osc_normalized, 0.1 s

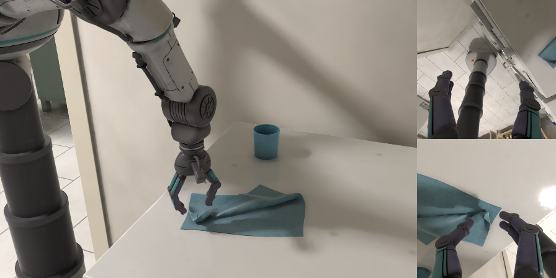R 263 -334 45, 0 0 -100, -100 5 0, 33, tips 0 -22 96, 8 22 97, -8 22 97. L 271 -52 195, 0 0 -100, 0 -100 0, 83, tips 0 50 96, 8 -49 97, -8 -49 97. Camera 83 -926 456, 30 85 -43, 94 -35 -4

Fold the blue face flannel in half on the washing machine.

[0.000, 0.000, 0.000, 0.000, 0.000, 0.000, 0.20, 0.000, 0.000, 0.000, 0.000, 0.000, 0.000, 0.000, 0.000, 0.000, 0.000, 0.000, 0.000, 0.000, 0.000, 0.000, -1.00, 0.000, 0.000, 0.000, 0.000, 0.000, 0.000, 0.000, 0.000, 0.000]
